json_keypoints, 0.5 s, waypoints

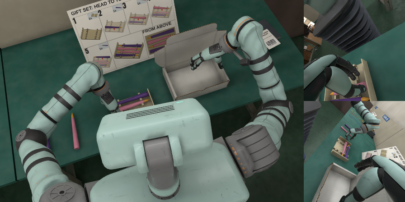R 407 -291 200, 0 0 -100, 35 94 0, 81, tips 13 -10 103, 18 89 104, 3 89 105. L 432 85 64, 19 5 -98, 87 45 19, 21, tips 13 -22 105, 18 -56 106, 4 -56 105. Base. Camera -60 24 1065, 42 -9 -90, -32 -95 -5
{"right": {"points": [406.7, -291.2, 319.7, 389.2, -338.1, 199.6, 424.0, -243.7, 199.8], "thumb": [12.6, -10.3, 103.3], "index": [17.8, 89.0, 104.3], "middle": [3.4, 89.5, 105.3]}, "left": {"points": [409.2, 78.5, 181.7, 450.0, 93.8, 68.0, 414.0, 75.3, 60.1], "thumb": [13.0, -21.9, 104.8], "index": [18.1, -56.0, 105.6], "middle": [3.9, -55.6, 105.1]}, "base": [0.0, 0.0, 0.000]}

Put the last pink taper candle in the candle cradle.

{"right": {"points": [406.7, -291.4, 319.8, 389.2, -338.3, 199.7, 424.1, -243.9, 199.8]}, "left": {"points": [419.5, 167.7, 187.7, 439.4, 191.5, 70.0, 418.2, 156.3, 66.5], "thumb": [12.8, -22.1, 104.8], "index": [18.1, -56.2, 105.6], "middle": [3.9, -55.8, 105.1]}}
